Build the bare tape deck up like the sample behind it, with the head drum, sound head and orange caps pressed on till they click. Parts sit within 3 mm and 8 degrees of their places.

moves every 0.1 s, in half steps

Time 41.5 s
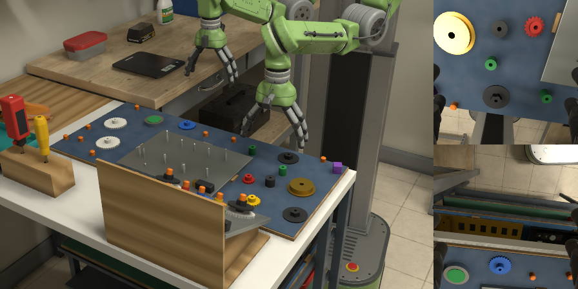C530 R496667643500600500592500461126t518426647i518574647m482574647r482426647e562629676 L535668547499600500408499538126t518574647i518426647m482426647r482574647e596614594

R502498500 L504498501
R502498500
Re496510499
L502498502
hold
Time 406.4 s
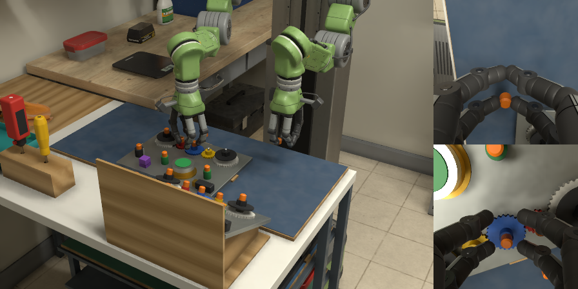C530 R481684570500600500441500581022t518481646i518519647m482520646r482480646e499632644 L544677556499600499447499415000t519506645i518494645m482488647r482512646e582639620

R501510504
R499508504
R500506502
hold
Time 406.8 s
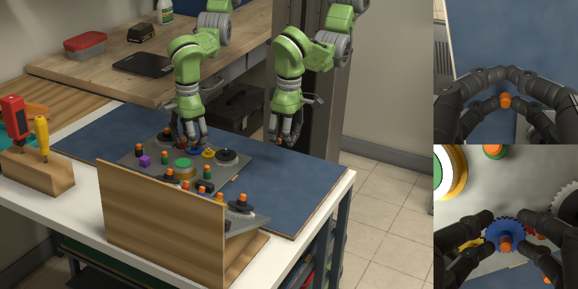C530 R481686570500600500441500581022t518481646i518519647m482520646r482480646e499632644 L544677556499600499447499415000t519506645i518494645m482488647r482512646e582639620

hold
Ri500499500
Rt500504500i500495500m500496500r500504500
hold
Rt500504500i500495500m500496500
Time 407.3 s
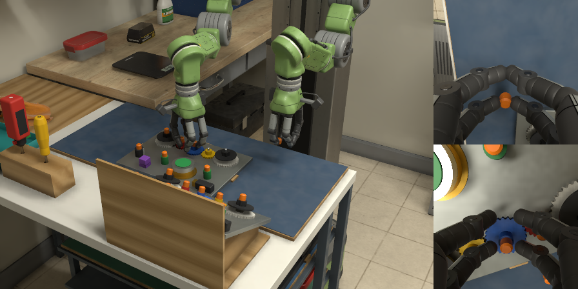C530 R481686570500600500441500581015t518484646i518515647m482517646r482483646e499632644 L544677556499600499447499415000t519506645i518494645m482488647r482512646e582639620

Rt500504500i500495500m500496500r500504500
Rt500504500i500495500m500496500r500504500
Rt500504500i500495500m500496500r500504500
Rt500504500i500495500m500500501r500504500
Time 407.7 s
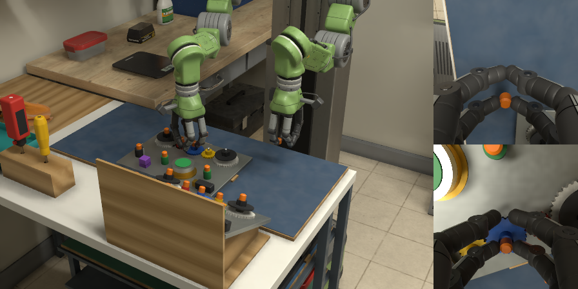C530 R481686570500600500441500581005t518489646i518510647m482514647r482486647e499632644 L544677556499600499447499415000t519506645i518494645m482488647r482512646e582639620

Rt500504500i500495500m500501500r500499500
Rt500504501i500495500r500499500
Rt500504501
Rt500501500i500498499m500498499r500501500
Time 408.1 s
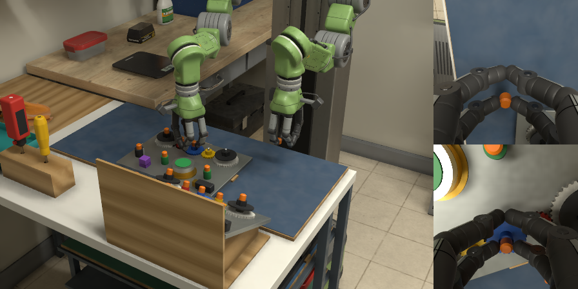C530 R481686570500600500441500581000t518493647i518506647m482514646r482487647e499632644 L544677556499600499447499415000t519506645i518494645m482488647r482512646e582639620

Rt500504498i500492497m500491498r500508498
Rt500507496i500487494m500487496r500513496
hold
hold
Rt500507497
hold
R500498502
hold
hold
hold
R500496502
hold
hold
R500498502
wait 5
Rt500505497i500491495m500490496r500509496
Rt500497499i500501498m500497498r500502498
Rt500489500i500512500m500505500r500495500
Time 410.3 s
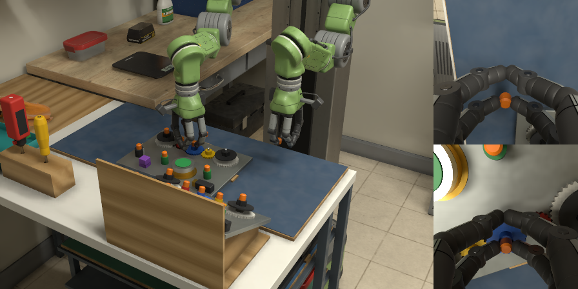C530 R481686570500600500441500581000t518491646i518506646m482513647r482487647e499632644 L544677556499600499447499415000t519506645i518494645m482488647r482512646e582639620

Rt500487501i500516501m500507500r500492500
Rt500490501m500508500r500492500
Rm500505500r500495500
Rm500502500r500498500
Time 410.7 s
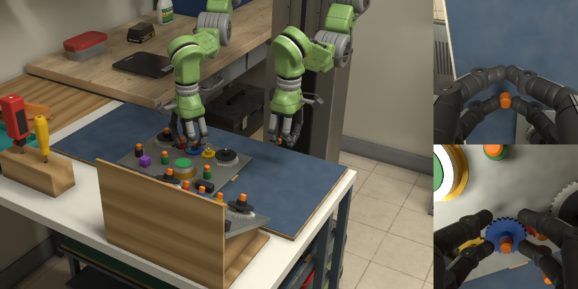C530 R481686570500600500441500581025t518480647i518521647m482521647r482479647e499632644 L544677556499600499447499415000t519506645i518494645m482488647r482512646e582639620

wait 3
R500496502
R500490502
R499480504500502500500
R501470506500506500500
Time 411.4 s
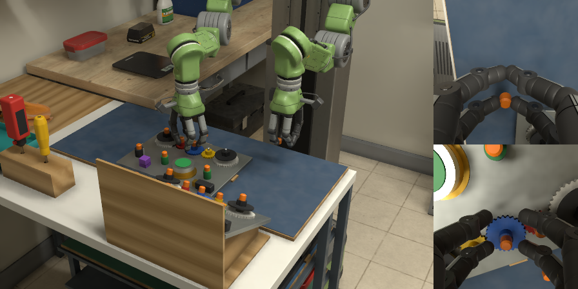C530 R481684570500600500442500581025t518480647i518521647m482521647r482479647e499632644 L544677556499600499447499415000t519506645i518494645m482488647r482512646e582639620

R504466515500514500500
R505468529500524500500
R507480542502530500500 L497498504
R511492546502532500500 L489498502
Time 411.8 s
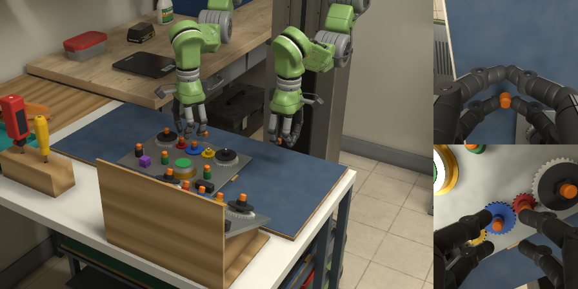C530 R482678574500600500453500588025t518480647i518521647m482521647r482479647e500632649 L544677556499600499447499415000t519506645i518494645m482488647r482512646e582639620

R512500549500534500500 L477498502
R512502549500534500500e504512523 L467498501e488488488
R510508548502532498500 L458498499
R511516546500530498500 L453500500
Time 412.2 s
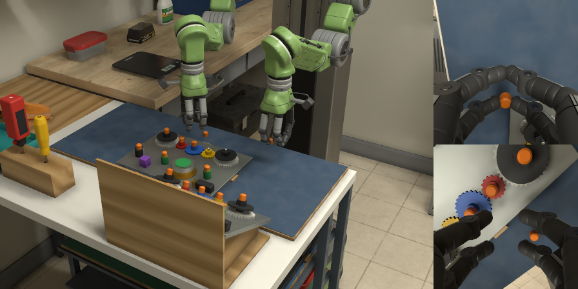C530 R485678586500600500480500598025t518480647i518521647m482521647r482479647e502636658 L537677556500600499447499415000t519506645i518494645m482488647r482512646e579638617

R509524544500532500500 L451500502
R510526540502532500500 L451498502
R510526538502526500500 L451498502
R509524534500518500500 L451496502
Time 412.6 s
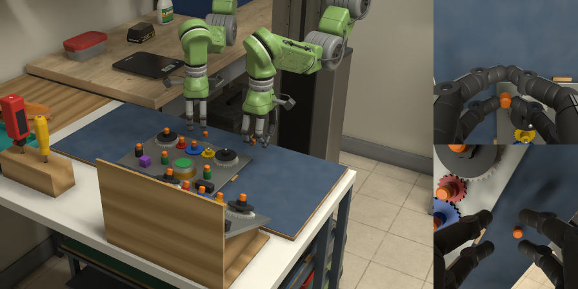C530 R487683594500600500503500600025t518480647i518521647m482521647r482479647e504641667 L526677556500600499447499415000t519506645i518494645m482488647r482512646e574638612

R508520526500510500500 L449496502
R505514517 L451496502
R502508512 L455498501
L460504499
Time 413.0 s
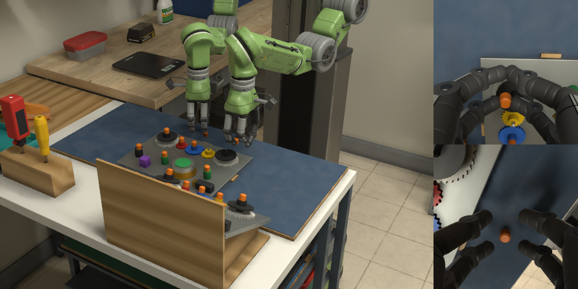C530 R488687598500600500507500600025t518480647i518521647m482521647r482479647e505643671 L515677556500600499447499415000t519506645i518494645m482488647r482512646e567637608

L467508501
L479510503
L489506502
hold
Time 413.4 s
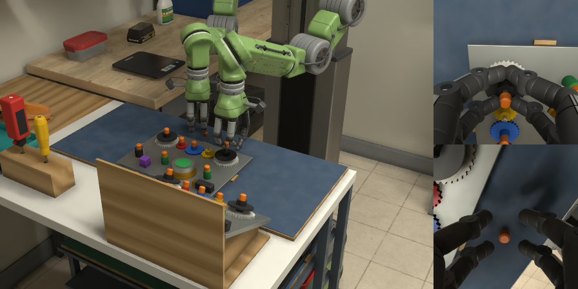C530 R488687598500600500507500600025t518480647i518521647m482521647r482479647e505643671 L509679556500600499447499415000t519506645i518494645m482488647r482512646e564638607

hold
hold
hold
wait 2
R502500500
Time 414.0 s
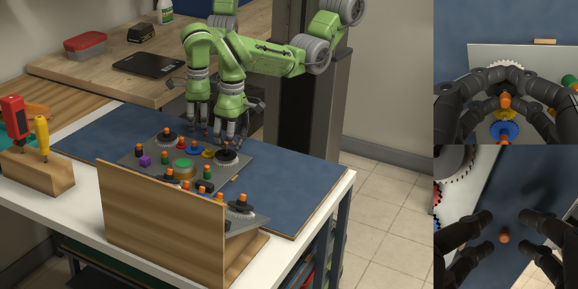C530 R488687598500600500507500600025t518480647i518521647m482521647r482479647e505643671 L509679556499600499447499415000t519506645i518494645m482488647r482512646e564638607

hold
hold
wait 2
R502502500
R502504500
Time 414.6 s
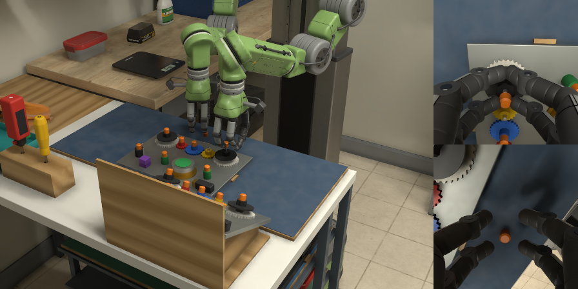C530 R488687598500600500507500600025t518480647i518521647m482521647r482479647e505643671 L509679556499600499447499415000t519506645i518494645m482488647r482512646e564638607

R502506500
R502508500
R502508500
R502508500 L502500502
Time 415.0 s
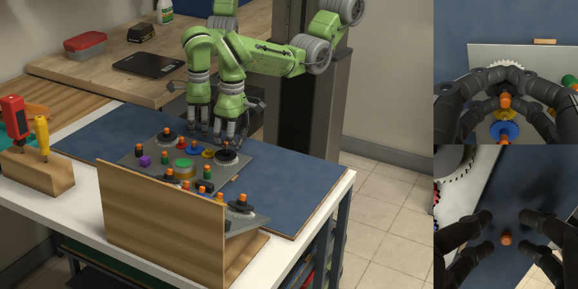C530 R488689598500600500507500600025t518480647i518521647m482521647r482479647e505643671 L509679556499600499447499415000t519506645i518494645m482488647r482512646e564638607

R502508502 L502502502
R502508502 L502502502
R500506502 L500502502
R500506502
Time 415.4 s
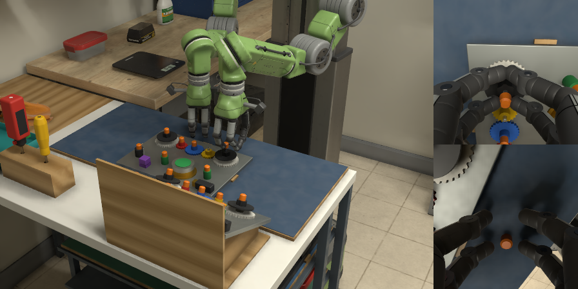C530 R488691598500600500507500600025t518480647i518521647m482521647r482479647e505644671 L509680556499600499447499415000t519506645i518494645m482488647r482512646e564638607

L502502502
R502502502
hold
hold
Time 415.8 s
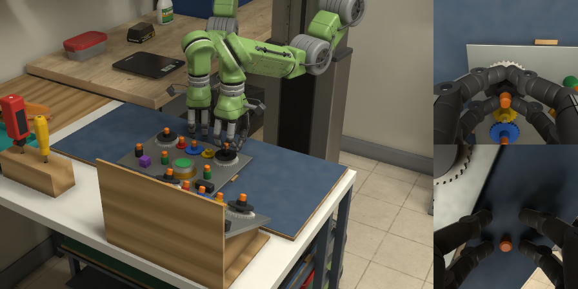C530 R488692598500600500507500600025t518480647i518521647m482521647r482479647e505644671 L510680556499600499447499415000t519506645i518494645m482488647r482512646e564638607

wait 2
L500500502
R500500500
hold
R500500502 L502500502
L502502502
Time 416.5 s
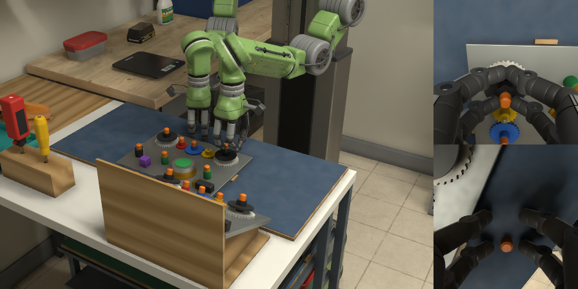C530 R488692598500600500507500600025t518480647i518521647m482521647r482479647e505644671 L509681556499600499447499415000t519506645i518494645m482488647r482512646e564638607

L502502500
L500502500
hold
L502502502
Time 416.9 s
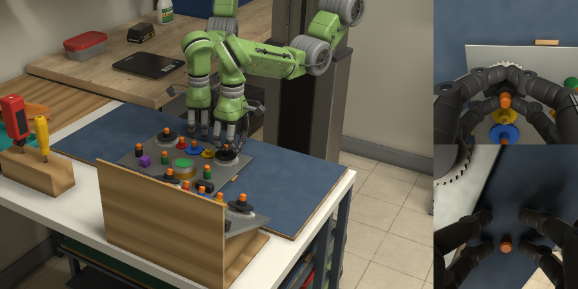C530 R488692598500600500507500600025t518480647i518521647m482521647r482479647e505644671 L509681556499600499447499415000t519506645i518494645m482488647r482512646e564639607

L502502502
L502502502
L502502502
L502502502
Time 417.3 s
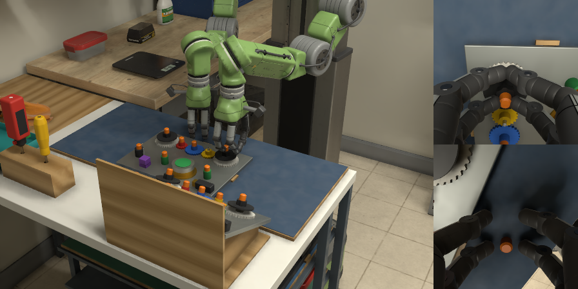C530 R488692598500600500507500600025t518480647i518521647m482521647r482479647e505644671 L509682556499600499447499415000t519506645i518494645m482488647r482512646e565639607

hold
L500500502
hold
hold
Rt500503500i500497500m500498500r500502500
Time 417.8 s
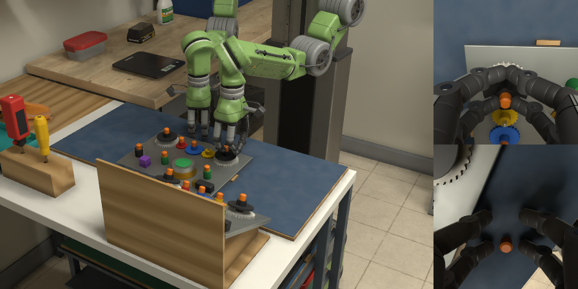C530 R488692598500600500507500600025t518480647i518521647m482521647r482479647e505644671 L509682556499600499447499415000t519506645i518494645m482488646r482512646e565639607

Rt500506500i500494500m500495500r500505500 Lt500497498i500506497m500511495r500489495
Rm500495500 Lt500507500i500495500m500501498r500499498
Rt500506500i500494500m500495500r500505500 Lt500514501i500486501m500493500r500507500
Rt500506500i500494500m500495500r500505500 Lt500514502i500485502m500491501r500509501
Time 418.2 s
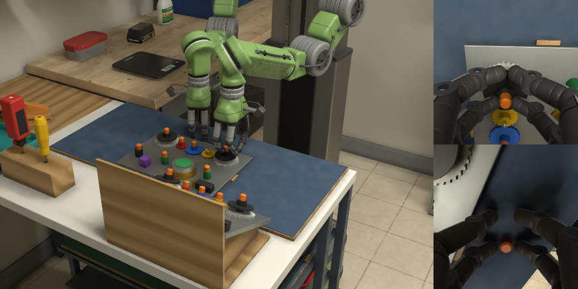C530 R488692598500600500507500600013t518486647i518515647m482516647r482484647e505644671 L509682556499600499447499415006t519512645i518490645m482486646r482514646e565639607

Rt500506500i500494500m500495500r500505500 Lt500509501m500491501r500509501
Rt500506500i500493499m500495500r500505500 Lm500496500r500504500
Rt500506500i500493500m500499500r500501500 Lr500501500
Rt500501499i500498499m500497499r500502499
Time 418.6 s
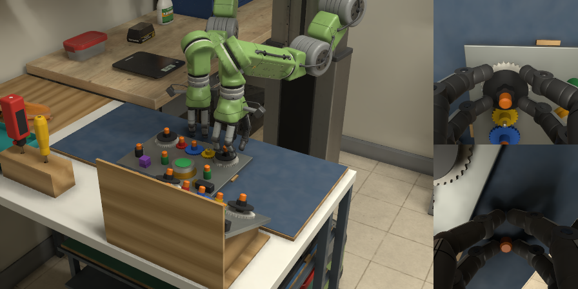C530 R488692598500600500507500600000t518493647i518508647m482514647r482486647e505644671 L509682556499600499447499415025t519521646i518479647m482479646r482521647e565639607

Rt500503498i500495497m500492497r500508497
Rt500506496i500490494m500487495r500513495
Rt500509495i500486493m500483493r500517493 L502494502
L502490502
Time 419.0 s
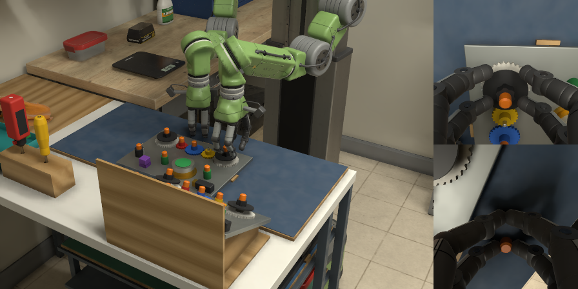C530 R488692598500600500507500600000t518494646i518506645m482512647r482488647e505644671 L509682556499600499447499415026t519521646i518479647m482479646r482521647e565639607

Rt500508496m500484493 L502488502
L502486502
L500486500
L500490500
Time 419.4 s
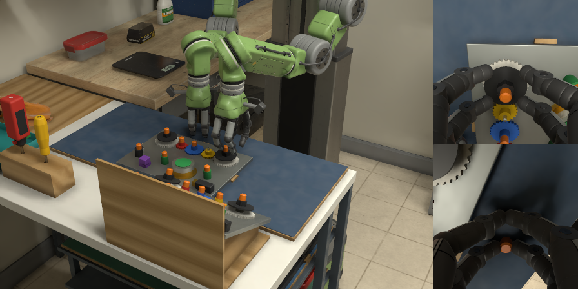C530 R488692598500600500507500600000t518495645i518506645m482512647r482488647e505644671 L509679556499600499447499415026t519521646i518479647m482479646r482521647e564638607

L500494500
hold
hold
L502498502
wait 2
Lt500498500i500503500m500502500r500498500
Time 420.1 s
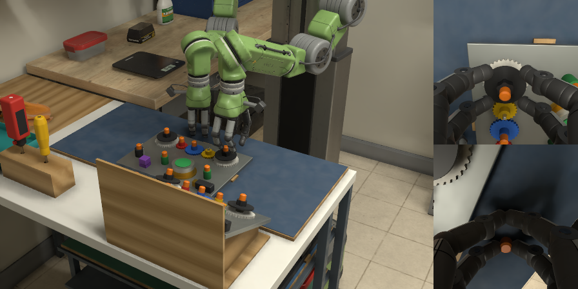C530 R488692598500600500507500600000t518495645i518506645m482512647r482488647e505644671 L509679556499600499447499415026t519521646i518479647m482479646r482521647e564638607

Lt500495500i500505500m500504500r500495500
L500498502i500505500m500504500r500495500
Lt500495500i500505500m500504500r500495500
Lt500495500i500505500m500504500r500495500
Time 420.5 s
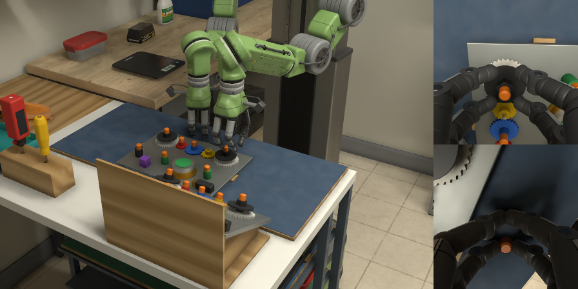C530 R488692598500600500507500600000t518495645i518506645m482512647r482488647e505644671 L509679556499600499447499415014t519515646i518485647m482483646r482516647e564638607

Lt500495500i500505500m500504500r500495500
Lt500495500i500506500m500504500r500495500
Lt500495500i500506500m500504500r500495500
Lt500495500i500506500m500504500r500495500
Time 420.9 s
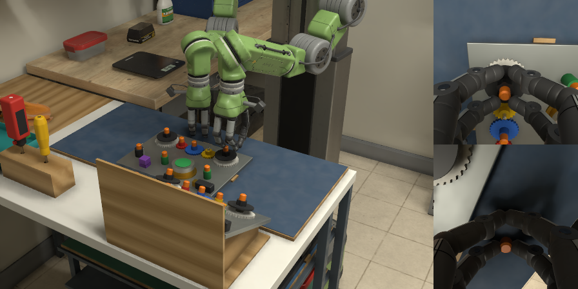C530 R488692598500600500507500600000t518495645i518506645m482512647r482488647e505644671 L509679556499600499447499415001t519509646i518491647m482488646r482510647e564638607

Lt500495500i500506500m500505500r500495500
Lm500505500r500495500
Lm500505500r500496500
Lm500505500
Lt500495498i500508496m500505498r500494497
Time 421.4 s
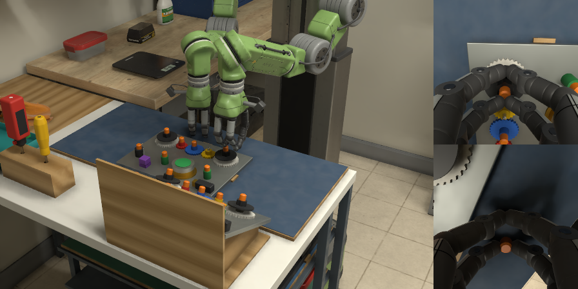C530 R488692598500600500507500600000t518495645i518506645m482512647r482488647e505644671 L509679556499600499447499415000t519507647i518493648m482492647r482506647e564638607

Lt500491496i500513494m500510495r500488494
Lt500488494i500517491m500514492r500484491
Lt500487494i500519490m500516492r500483491
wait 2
L502502502
L502504502
L502502502
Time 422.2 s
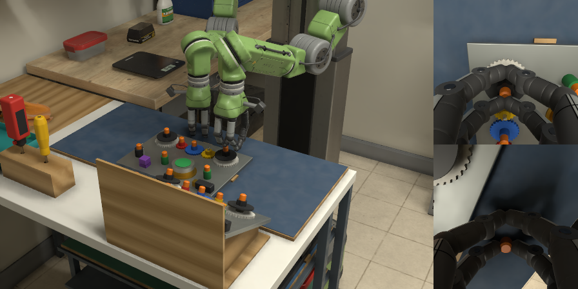C530 R488692598500600500507500600000t518495645i518506645m482512647r482488647e505644671 L509679556499600499447499415000t519505647i518494647m482494646r482505646e564638607

L502502502
L502504502
hold
L502506502
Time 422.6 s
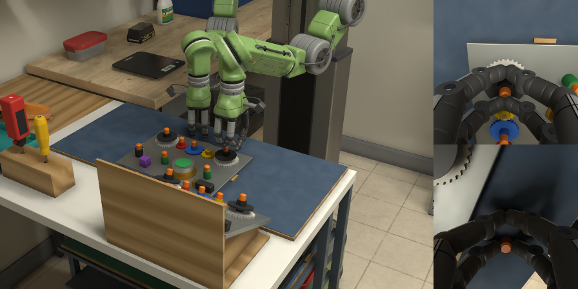C530 R488692598500600500507500600000t518495645i518506645m482512647r482488647e505644671 L509679556499600499447499415000t519505647i518494647m482494646r482505646e564638607

L502508502
hold
L502510502
L502512502
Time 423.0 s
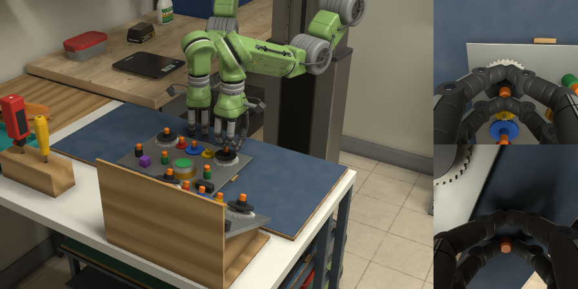C530 R488692598500600500507500600000t518495645i518506645m482512647r482488647e505644671 L509679556499600499447498415000t519505647i518494647m482494646r482504646e564638607

R500498500
L503512505
L503514505
L503516505
hold
L500500500500500500500
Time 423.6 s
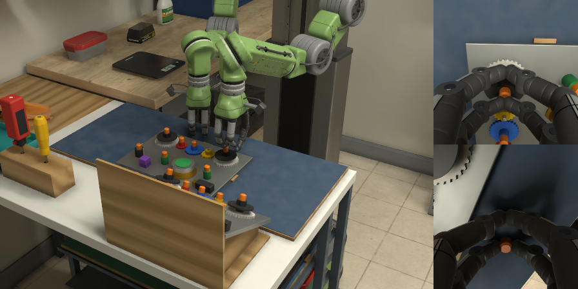C530 R488692598500600500507500600000t518495645i518506645m482512647r482488647e505644671 L509680556498600499447498415000t519505647i518494647m482494646r482504646e564638607

L500500502500500498500
hold
hold
hold
